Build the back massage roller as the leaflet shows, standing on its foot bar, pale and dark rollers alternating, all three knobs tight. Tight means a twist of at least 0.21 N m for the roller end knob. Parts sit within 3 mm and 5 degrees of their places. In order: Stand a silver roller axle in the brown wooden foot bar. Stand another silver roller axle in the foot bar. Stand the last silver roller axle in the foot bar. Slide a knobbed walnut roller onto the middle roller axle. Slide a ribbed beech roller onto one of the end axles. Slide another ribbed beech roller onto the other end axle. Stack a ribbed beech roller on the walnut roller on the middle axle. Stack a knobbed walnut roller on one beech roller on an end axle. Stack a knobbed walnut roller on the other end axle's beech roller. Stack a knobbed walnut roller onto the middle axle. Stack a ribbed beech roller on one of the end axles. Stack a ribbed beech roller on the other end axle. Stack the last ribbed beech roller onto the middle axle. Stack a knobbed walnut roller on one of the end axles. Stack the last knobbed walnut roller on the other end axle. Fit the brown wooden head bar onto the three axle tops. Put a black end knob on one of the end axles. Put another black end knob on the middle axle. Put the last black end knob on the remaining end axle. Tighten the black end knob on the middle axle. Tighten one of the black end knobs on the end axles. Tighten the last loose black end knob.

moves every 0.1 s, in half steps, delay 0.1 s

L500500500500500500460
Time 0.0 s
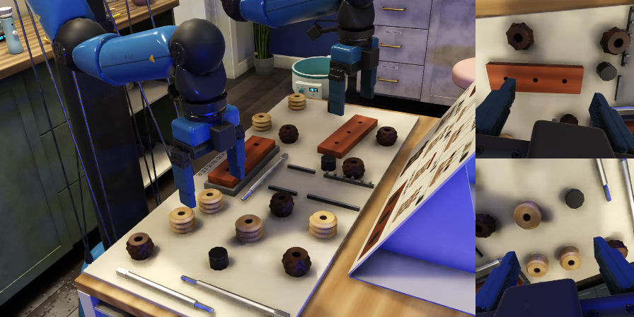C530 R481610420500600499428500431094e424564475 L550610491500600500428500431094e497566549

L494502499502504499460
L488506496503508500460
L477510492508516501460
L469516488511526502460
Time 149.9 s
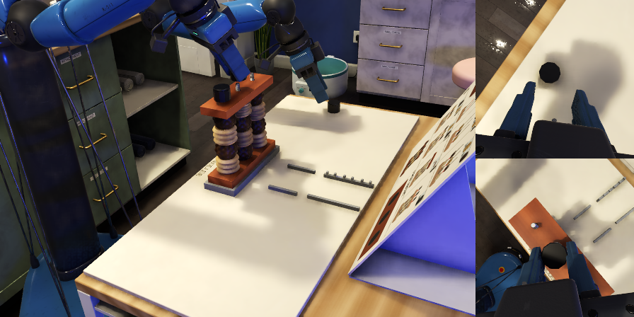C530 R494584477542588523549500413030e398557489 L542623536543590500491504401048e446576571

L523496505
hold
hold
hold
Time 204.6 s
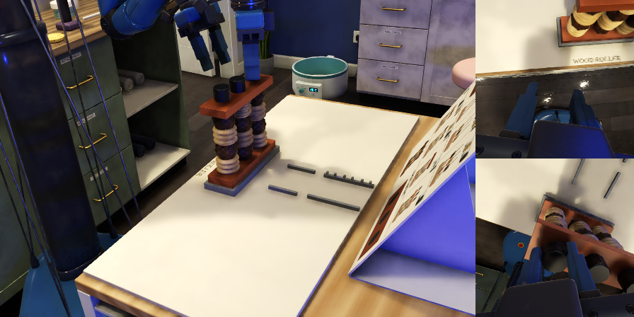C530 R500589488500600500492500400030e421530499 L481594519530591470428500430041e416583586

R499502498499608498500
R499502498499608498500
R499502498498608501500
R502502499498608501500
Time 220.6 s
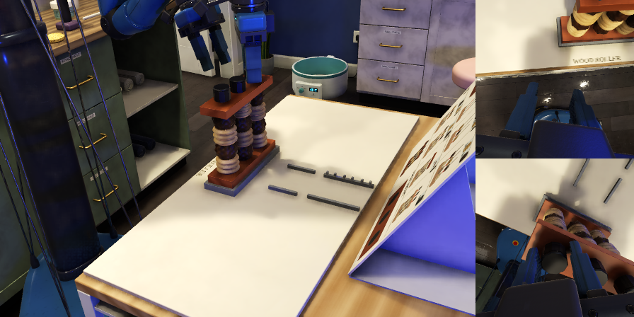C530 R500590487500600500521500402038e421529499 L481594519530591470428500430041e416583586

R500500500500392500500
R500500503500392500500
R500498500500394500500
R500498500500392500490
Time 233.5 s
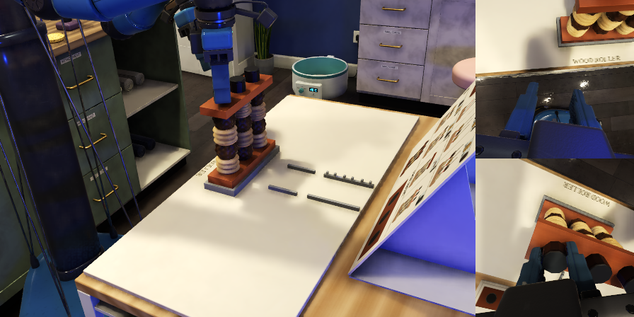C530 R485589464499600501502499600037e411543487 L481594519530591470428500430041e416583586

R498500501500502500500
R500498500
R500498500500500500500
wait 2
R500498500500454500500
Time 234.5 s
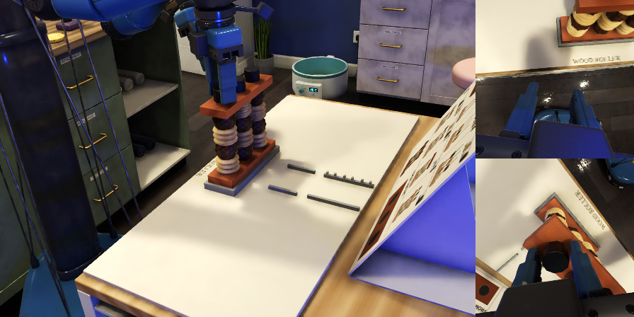C530 R485589463499600500444500583038e411543487 L481594519530591470428500430041e416583586

R500500500500392500500
R498498501500392500500
R498498501500392500500
R500500500500394500500
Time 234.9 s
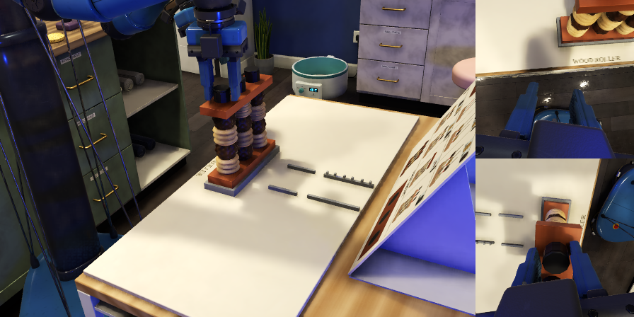C530 R485590463500600499401500515038e410543488 L481594519530591470428500430041e416583586

R500500500500394500500
R500498500500392500500
R500498500501392502500
R500498500500394500500
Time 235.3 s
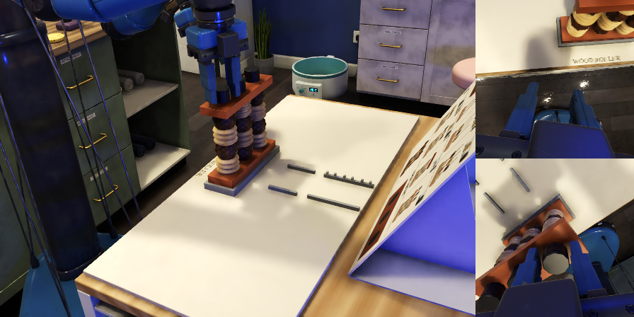C530 R486590463500600499416500446038e410543488 L481594519530591470428500430041e416583586

R500500500500394500500
R498500501500392500500
R500498500500392500500
R499500498500392500500
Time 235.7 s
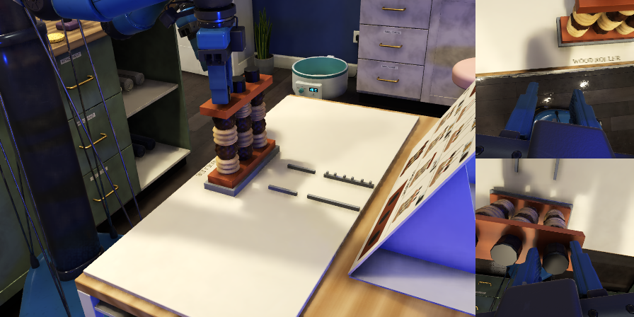C530 R486589463501600500494500400038e411543487 L481594519530591470428500430041e416583586

R499500498500392500500
R500500500500392500500
R500500500500394500500
R500500500500394500500
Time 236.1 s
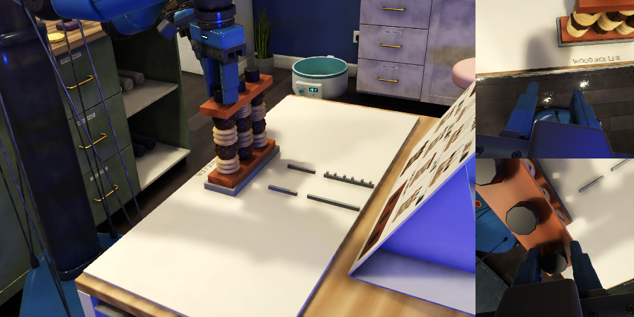C530 R486590463501600500569500428038e411543487 L481594519530591470428500430041e416583586

R498500501500392500500
R498498501500392500500
R500500500500394500500
R500500500500392500500
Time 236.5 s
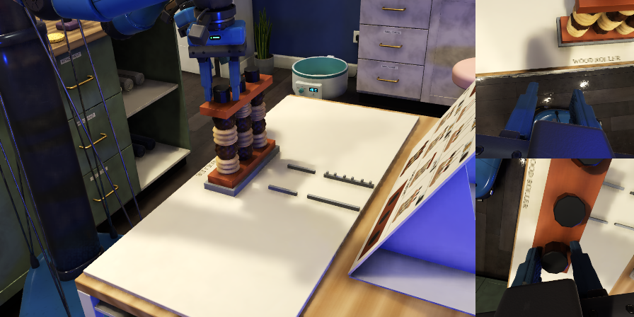C530 R486590464500600501600500502038e411543487 L481594519530591470428500430041e416583586

R498498501500392500488
R500498503500392500500
R500500503500408500500
R500500500500484500500
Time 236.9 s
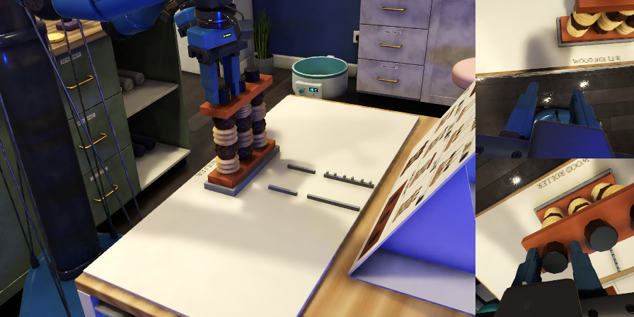C530 R486589464499600501568500574038e411543487 L481594519530591470428500430041e416583586

R500498500500566500500
R500498500500602500500
R500498500499608498500
R500498500499608498500
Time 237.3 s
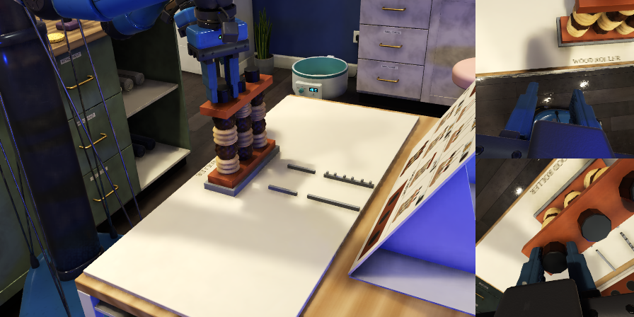C530 R486590464499600501594500535030e411543488 L481594519530591470428500430041e416583586

R500498500500608500500
R500498500500608500500
R500500500499606498500
R500500500499606498500
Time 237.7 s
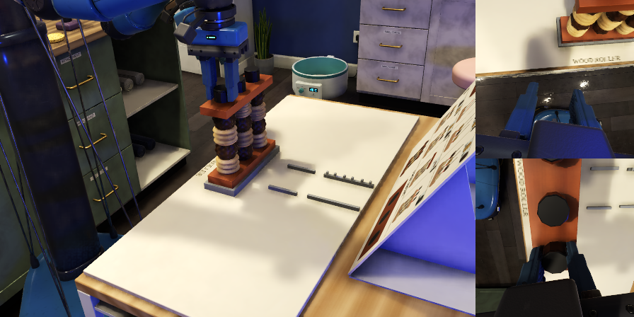C530 R486590464500600500589500455030e411543487 L481594519530591470428500430041e416583586

R500500500499608498500
R500500500499608498500
R501498502499608498500
R503498500500608500500
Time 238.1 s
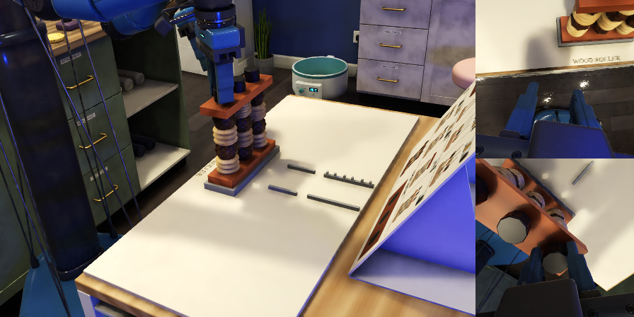C530 R486590464500600500527500404030e411543488 L481594519530591470428500430041e416583586

R502498499500606500500
R500498500499608498500
R500498500499608498500
R500498500499608498500
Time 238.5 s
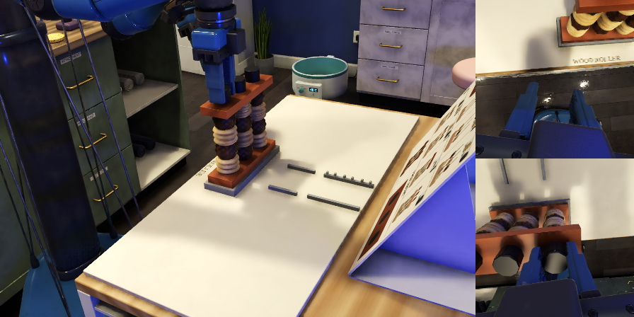C530 R486590463500600500457499410030e411543488 L481594519530591470428500430041e416583586

R500498500499608498500
R500498500500608500500
R500498500500608500500
R500498500499606498500
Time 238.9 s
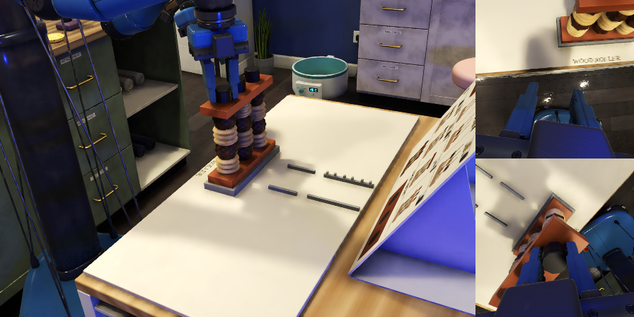C530 R486590463499600500402499481030e411543488 L481594519530591470428500430041e416583586

R500498500499606498500
R500498500500608500500
R502498499500608500500
R500498500499608498500
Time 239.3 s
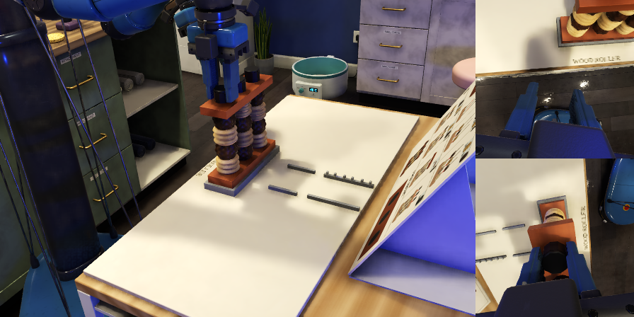C530 R485590463499600500420499559030e411543488 L481594519530591470428500430041e416583586

R500498500499608498515
R500498500499608498508
R502498499499600498500
R502498499500560500500
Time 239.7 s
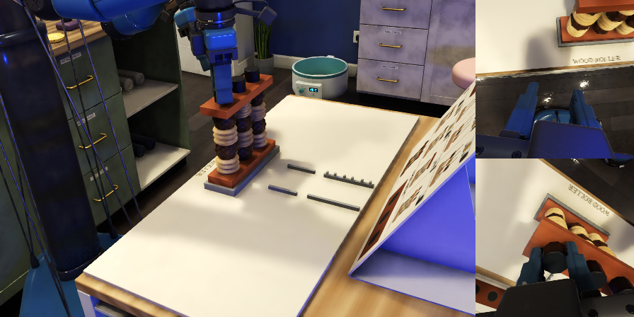C530 R485590464499600500489499599031e411543487 L481594519530591470428500430041e416583586

R500500500500520500500
hold
hold
hold
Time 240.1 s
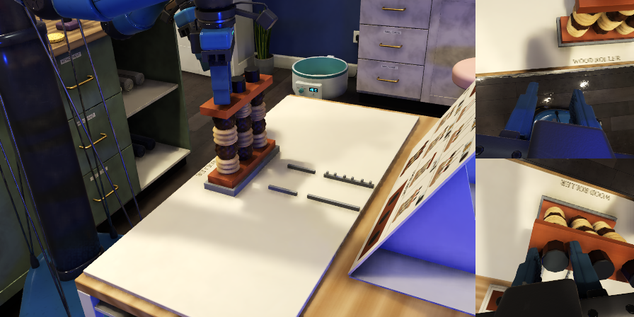C530 R486590464499600500507500600038e411543487 L481594519530591470428500430041e416583586

hold
R498500501500454500500
R498500501500408500500
R499498498500394500500
R499498498500394500500
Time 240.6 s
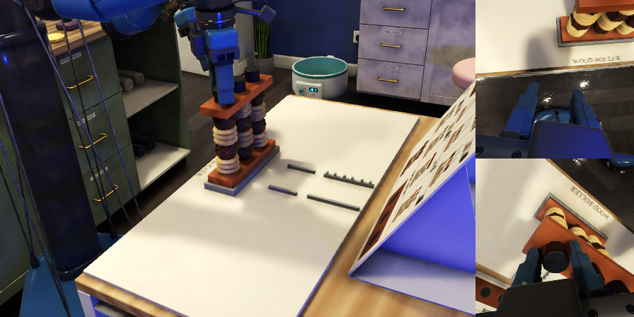C530 R486590464499600500463500593038e411543488 L481594519530591470428500430041e416583586

R499498498500392500500
R500498500500392500500
R500498500500392500500
R501500502500394500500
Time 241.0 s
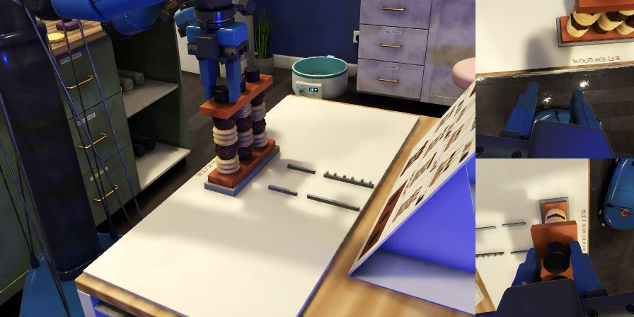C530 R486589463499600499406500535038e411543487 L481594519530591470428500430041e416583586

R501500502500394500500
R500500500500392500500
R500500500500392500500
R498500501501392502500
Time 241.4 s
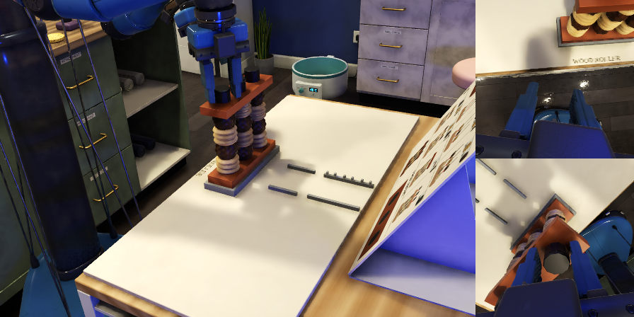C530 R486590463500600499411500455038e411543487 L481594519530591470428500430041e416583586

R498498501501392502500
R500498500500394500500
R500500500500394500500
R498500501500392500500
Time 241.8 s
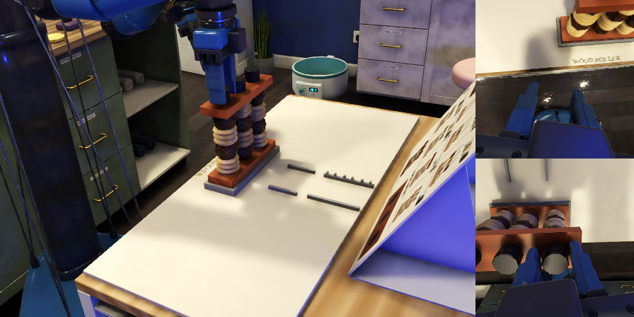C530 R486589463500600500472500404038e411543487 L481594519530591470428500430041e416583586

R498500501500392500500
R500502500500392500500
R500500500500392500500
R500498500500392500500
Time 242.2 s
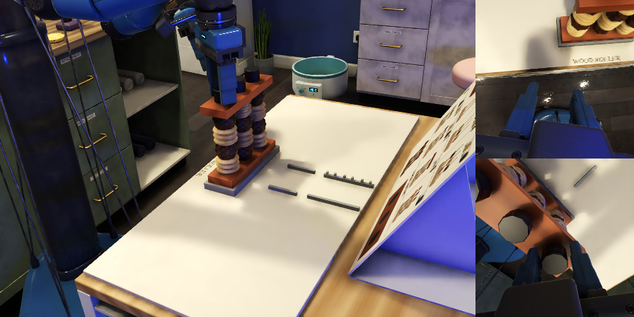C530 R486590463500600500543500410038e411543487 L481594519530591470428500430041e416583586

R498500501500394500500
R498500501500394500500
R498500501500394500500
R500498500500392500500
